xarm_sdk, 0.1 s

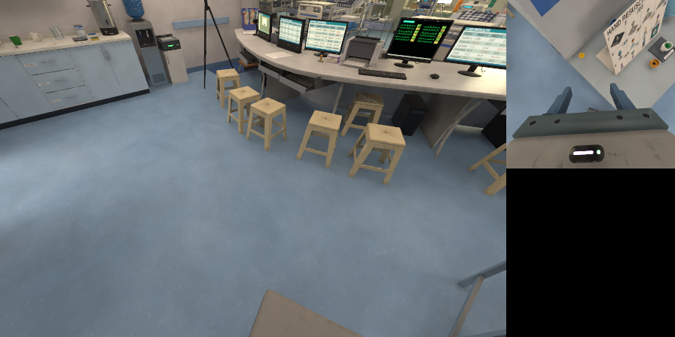R 225 -433 407, 19 -48 -86, -93 -36 -1, 73. Base. Camera -2 185 735, 65 30 -69, 42 -91 0
arm.set_servo_cartesian([225.3, -432.8, 407.1, -179.6, -31.1, -69.4])
arm.set_gripper_position(564)
base.move(0.0, 0.0, 0.0)

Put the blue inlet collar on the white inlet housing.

arm.set_servo_cartesian([225.2, -433.2, 406.8, -179.6, -31.0, -69.4])
base.move(65.4, -2.7, -5.2)
